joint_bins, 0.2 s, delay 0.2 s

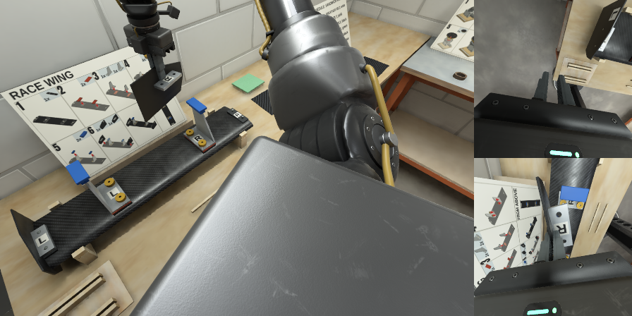R joints 127 44 -132 83 -78 27 30, 557 -456 334, 2 0 -100, -100 -5 -2, 4. L joints 119 21 -121 88 -72 27 -43, 581 219 314, 0 0 -100, -29 -96 0, 18. Torso joints 817. Base. Head -60 52. Camera 88 -66 685, 30 -54 -79, -87 -49 0

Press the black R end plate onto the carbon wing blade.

123 141 127 117 124 121 149 0 128 128 128 127 128 128 127 41 128 128 128 128 128 128
